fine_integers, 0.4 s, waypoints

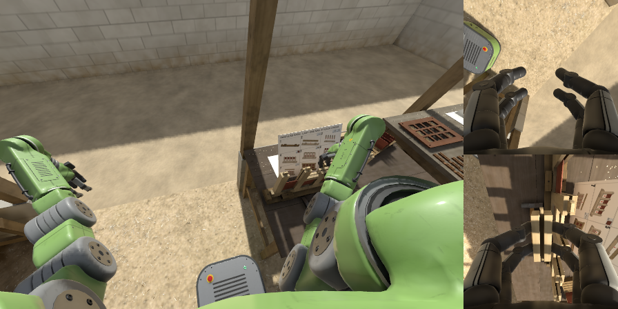R 370 -522 1067, 0 0 -100, 100 0 0, 21, tips 19 -17 146, 18 20 146, -18 20 146, -18 -17 146. L 564 527 1041, -1 -1 -100, 81 58 -1, 42, tips 18 29 146, 18 -30 147, -18 -29 147, -18 29 147. Base. Head -14 53. Camera 106 -18 1681, 59 -15 -80, -24 -97 0
37042,-52162,106700,-22220,-22186,79,2085,1903,-1654,14582,1842,2031,14593,-1842,2011,14577,-1842,-1681,14601,56410,52719,104059,-14376,-27905,175,4218,1844,2865,14640,1842,-2953,14705,-1842,-2884,14655,-1842,2903,14655,0,0,0,-2469,9188

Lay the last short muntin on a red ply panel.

43428,-43051,104967,-22406,-22046,-25,606,1903,1265,12975,1742,-2444,11616,-1942,-2468,11696,-1942,2435,11996,56435,52754,104029,-14373,-27909,186,4253,1844,2905,14633,1842,-2961,14699,-1842,-2971,14646,-1842,2912,14646,-3,-1,0,-2469,9188
